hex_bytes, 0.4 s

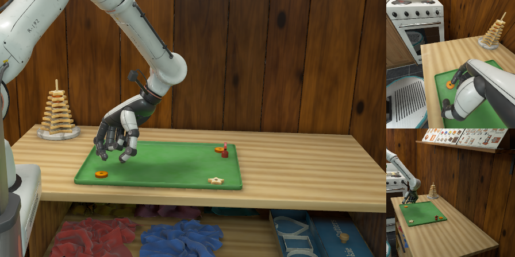R -204 512 1345, -11 87 -49, -77 23 59, 33, tips 23 28 165, 23 103 162, 9 62 105, -14 57 94, -30 55 85. Base. Camera 573, 1 29 96, 100 -3 0

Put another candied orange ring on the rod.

7D69CA90F5F16038AECDB8108217FD7FC800806800800800800800800800800800800800800
